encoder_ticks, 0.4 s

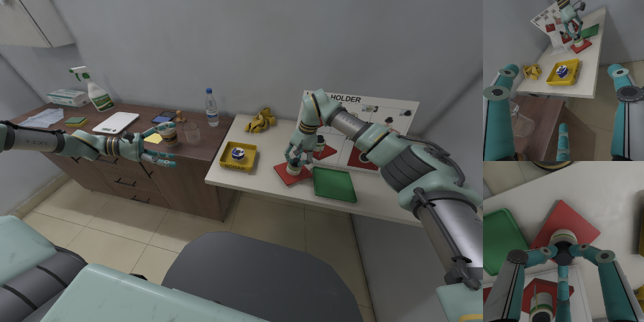R joints 82 15 -78 67 -141 118 147, 601 -82 77, 0 0 -100, 72 69 0, 22, tips 0 -19 145, 17 9 145, -18 9 145. L joints -33 112 -9 99 17 59 119, 464 372 161, 50 -81 -30, -85 -53 1, 142, tips 0 82 147, 71 -41 147, -71 -41 147. Torso joints 330. Base. Camera 104 23 546, 67 17 -72, 25 -97 0
2982,2214,1165,2808,440,3396,3722,22,0,-19,145,17,9,145,-18,9,145,1667,3319,1942,3177,2242,2717,3406,142,0,82,147,71,-41,147,-71,-41,147,330,0,0,2048

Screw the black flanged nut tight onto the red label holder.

3002,2216,1131,2804,487,3369,3534,30,0,-24,145,21,11,146,-22,12,146,1668,3319,1941,3178,2242,2716,3406,142,0,82,147,71,-41,147,-71,-41,147,330,0,0,2048
